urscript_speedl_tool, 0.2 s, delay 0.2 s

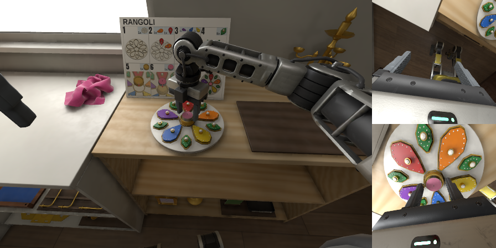R 5 336 374, 0 100 0, 81 0 -59, 56. L -258 120 120, 0 100 0, 98 0 17, 110. Base. Head -10 46. Camera 384, 0 72 69, 100 0 0

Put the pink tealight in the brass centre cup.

speedl(in_tool([-0.003, 0.103, -0.191, 0.00, 0.00, 0.00]), a=5) # right
rq_move(112) # right
speedl(in_tool([0.000, 0.000, 0.000, 0.00, 0.00, 0.00]), a=5) # left
rq_move(0) # left
set_base([0.000, 0.000, 0.00])
set_head([0.00, 0.00])
